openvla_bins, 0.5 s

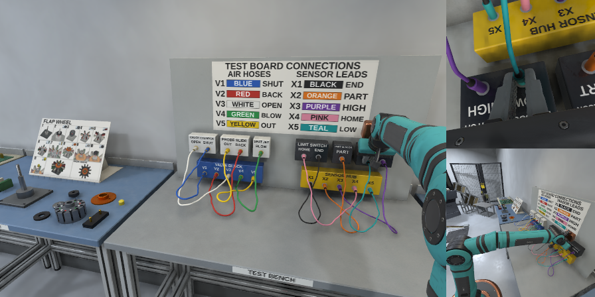R 542 44 997, 18 48 86, -97 -7 24, 12. Base. Camera 563, -1 -95 -33

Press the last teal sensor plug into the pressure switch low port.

128 127 127 127 128 128 56 128 128 128
